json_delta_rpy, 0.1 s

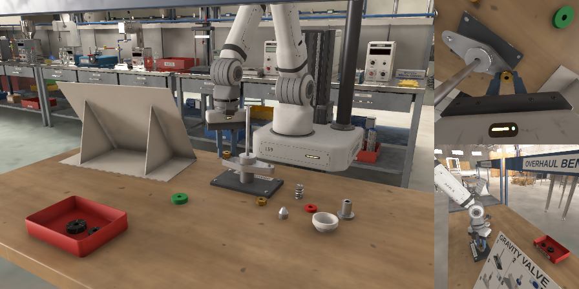R 458 -51 86, 0 0 -100, 65 -76 0, 26. Base. Camera 1275 421 420, -81 -50 -31, -52 85 -1

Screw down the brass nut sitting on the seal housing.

{"arm": {"grip": 0.38}}
